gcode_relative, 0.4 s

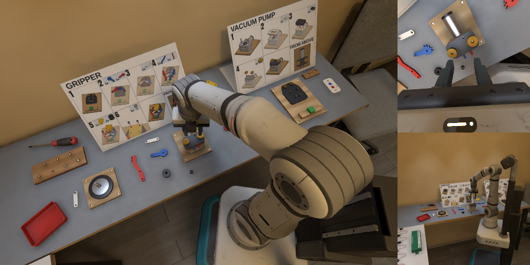R 291 -246 958, 0 0 -100, -99 -13 0, 37. Base. Camera 196 114 1651, 10 -46 -88, -99 -14 -3

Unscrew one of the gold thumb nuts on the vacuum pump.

G91 G1 X-15.8 Y-15.0 Z-24.1 A0.2 B0.0 C-22.7 S36.8
